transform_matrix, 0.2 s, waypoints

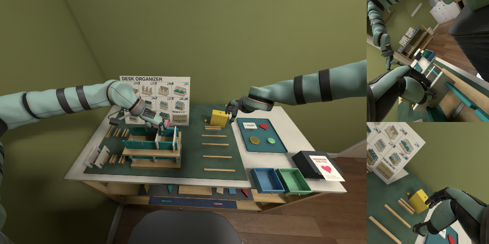R 527 -192 1020, 0 9 -100, 100 0 0, 50, tips 13 8 105, 18 70 106, 3 70 106. L 419 115 1027, 2 -6 -100, 13 99 -6, 1, tips 12 -31 105, 18 -45 105, 3 -43 106. Base. Camera 118 3 1418, 68 3 -73, 4 -100 0
right matrix: 0.002 1.000 -0.002 0.527 0.996 -0.002 0.087 -0.192 0.087 -0.002 -0.996 1.020; gripper: 0.050; thumb: 0.013 0.008 0.105; index: 0.018 0.070 0.106; middle: 0.003 0.070 0.106
left matrix: -0.991 0.130 0.024 0.419 0.128 0.990 -0.061 0.115 -0.031 -0.057 -0.998 1.027; gripper: 0.001; thumb: 0.012 -0.031 0.105; index: 0.018 -0.045 0.105; middle: 0.003 -0.043 0.106
base: 0.000 0.000 0.000

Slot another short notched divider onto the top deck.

right matrix: 0.002 1.000 -0.002 0.527 0.996 -0.002 0.086 -0.192 0.086 -0.002 -0.996 1.020; index: 0.017 0.070 0.106; middle: 0.003 0.071 0.106
left matrix: -0.991 0.130 0.024 0.419 0.128 0.990 -0.061 0.115 -0.031 -0.057 -0.998 1.025; gripper: 0.000; thumb: 0.011 -0.045 0.100; index: 0.017 -0.038 0.102; middle: 0.003 -0.037 0.103
